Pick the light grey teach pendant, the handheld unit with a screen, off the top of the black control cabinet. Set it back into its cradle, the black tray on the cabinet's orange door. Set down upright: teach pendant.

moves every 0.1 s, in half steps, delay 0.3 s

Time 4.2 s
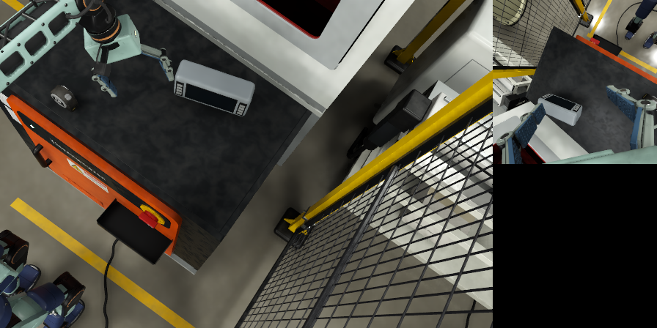C567 R490731387536593492409533475126e415676320

R553556565471460481496
R554556565470460479500
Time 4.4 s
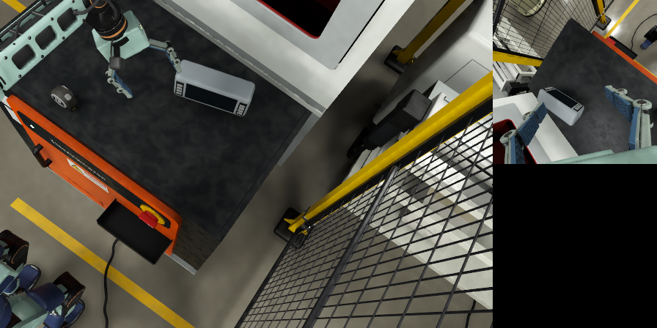C567 R496737394543590490417536458121e417680326

R553556563468460480500
R556554564466462481497
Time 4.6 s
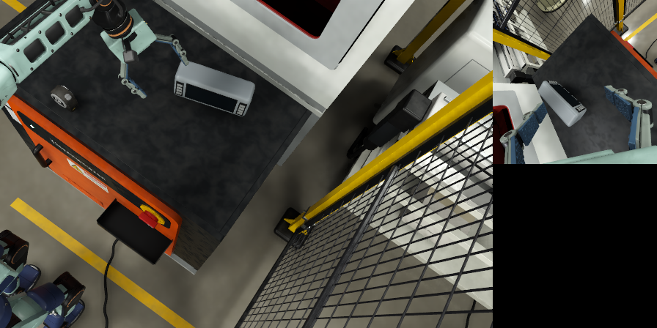C567 R502743401551585488427536441121e420685332

R556554564466464481495
R552552559464468482500
